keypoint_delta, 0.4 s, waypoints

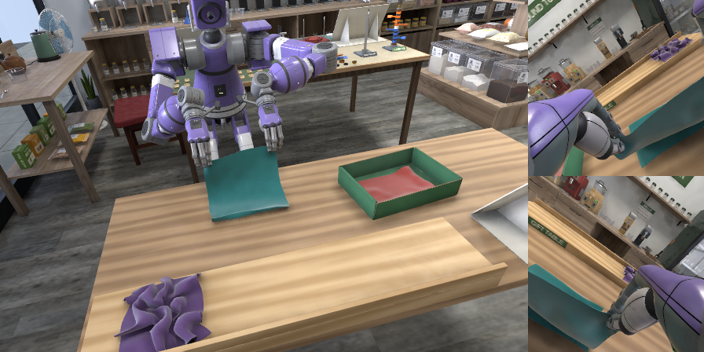R -215 522 851, 6 96 -28, 21 -28 -94, 0, tips 15 39 125, 20 51 126, 5 49 126, -13 47 121. L -17 522 919, 6 96 -27, -21 28 94, 0, tips 14 -40 125, 20 -51 126, 5 -48 126, -13 -47 122. Base. Camera 658, -4 57 82, 100 7 0

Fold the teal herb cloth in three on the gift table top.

R500499499500500502500501502t502520493i499487495m500494497r500500500 L499500502501500502500500502t503481493i499514495m500507496r500499500
